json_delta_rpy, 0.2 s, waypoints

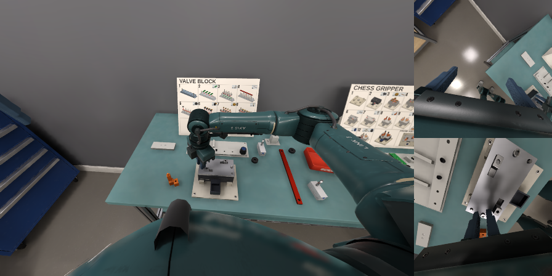R 423 -47 937, 0 0 -100, -91 -41 0, 15. L 403 400 1209, 24 8 -97, 34 -94 0, 110. Base. Head -10 45. Camera 109 -14 1395, 70 -12 -71, -17 -98 0

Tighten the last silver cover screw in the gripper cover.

{"right": {"position": {"x": -0.3, "y": -0.2, "z": 0.8}, "rotation": {"roll": 0.0, "pitch": 0.0, "yaw": 29.5}}, "left": {"position": {"x": 0.0, "y": -0.3, "z": 0.1}}}
